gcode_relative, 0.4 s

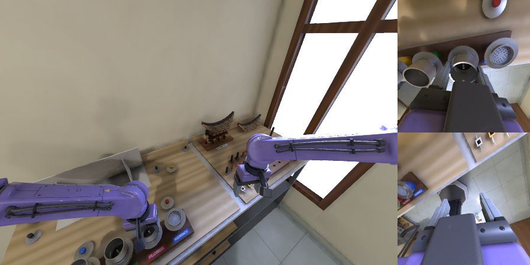R 391 -242 246, 0 0 -100, 0 -100 0, 74. L 367 130 140, 0 -1 -100, 2 -100 1, 59. Base. Camera 136 -16 715, 80 -14 -58, -18 -98 0

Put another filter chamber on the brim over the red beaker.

T2 G91 G1 X-0.2 Y-0.5 Z4.5 A-0.4 B0.1 C0.0 S45.6
